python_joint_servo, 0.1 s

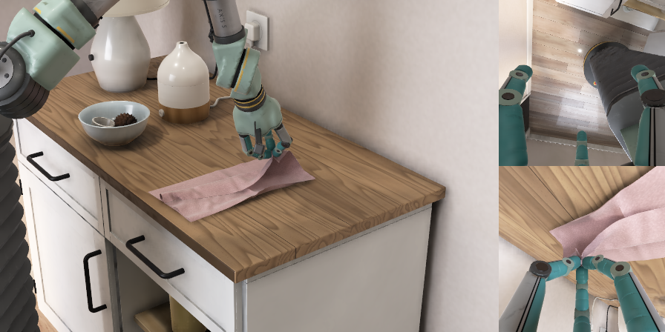R joints 144 36 140 116 125 22 -76, 397 -573 70, 46 -19 -87, 36 93 -2, 3, tips 0 -10 145, 8 5 145, -8 5 145. L joints 117 38 -78 124 -99 125 -42, 331 148 298, 0 0 -100, 0 -100 0, 142, tips 0 82 147, 71 -41 147, -71 -41 147. Torso joints 299. Camera -1073 -762 757, 89 14 -44, 15 -99 0
right.servo_j([2.510, 0.635, 2.451, 2.032, 2.190, 0.390, -1.320])
right.gripper.move(0.003)
right.move_thumb(0.000, -0.010, 0.145)
right.move_index(0.008, 0.005, 0.145)
right.move_middle(-0.008, 0.005, 0.145)
left.servo_j([2.048, 0.668, -1.365, 2.165, -1.736, 2.180, -0.741])
left.gripper.move(0.142)
left.move_thumb(0.000, 0.082, 0.147)
left.move_index(0.071, -0.041, 0.147)
left.move_middle(-0.071, -0.041, 0.147)
torso.move(0.299)

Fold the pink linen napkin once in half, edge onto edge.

right.servo_j([2.465, 0.594, 2.420, 2.087, 2.102, 0.591, -1.351])
right.gripper.move(0.002)
right.move_thumb(0.000, -0.009, 0.145)
right.move_index(0.007, 0.004, 0.144)
right.move_middle(-0.007, 0.005, 0.144)
left.servo_j([2.050, 0.666, -1.364, 2.163, -1.734, 2.181, -0.742])
torso.move(0.298)
